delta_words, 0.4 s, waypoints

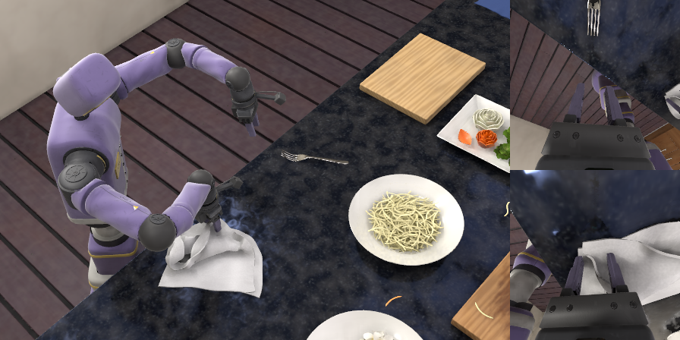R -207 1424 1054, 4 100 3, 70 0 -71, 35. L -88 1317 1301, 17 98 -4, -24 0 -97, 31. Camera 1440, -5 75 65, 100 6 0

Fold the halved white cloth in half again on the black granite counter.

R away 1 tipaway 0 close 26 L right 1 tipaway 0
